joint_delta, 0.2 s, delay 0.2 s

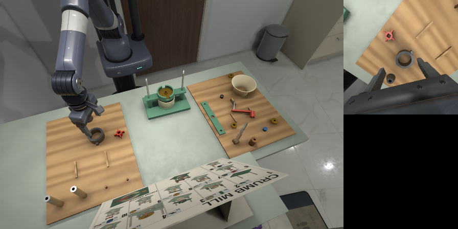R joints 22 44 69 0 67 -81, 550 -198 949, 0 1 -100, 86 -52 -1, 86. Torso joints 495. Base. Camera 1039 -62 1582, -53 22 -82, 38 93 0

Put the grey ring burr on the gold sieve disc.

R514542500496454480500 B500500500
